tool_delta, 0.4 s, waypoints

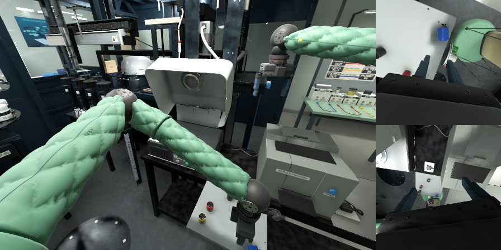R 357 180 630, 0 100 0, 100 0 -4, 110. L 185 584 273, 0 100 0, -36 0 -93, 41. Base. Head 2 28. Camera 1424, 0 47 88, 100 0 0

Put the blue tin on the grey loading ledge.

R501499501500500500500 L396420499500500500500 B500500500
